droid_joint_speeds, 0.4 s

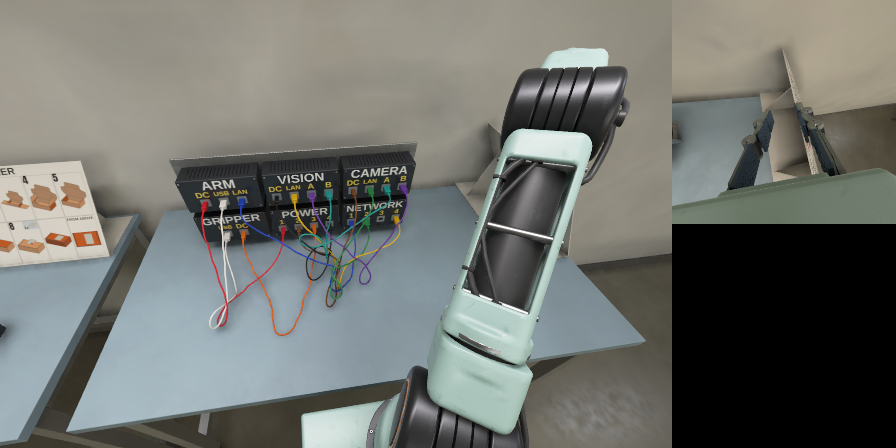R joints 32 44 -16 61 30 37 -65, 667 -492 321, 58 -33 -74, 1 -91 41, 40. Torso joints 415. Base. Head -8 45. Camera 1 124 704, 70 -10 -71, -14 -99 0

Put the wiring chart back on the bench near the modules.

[0.01, 0.12, -0.04, -0.07, -0.06, -0.13, -0.04, 0.71, 0.000, 0.000, 0.000, 0.000, 0.00, 0.00]
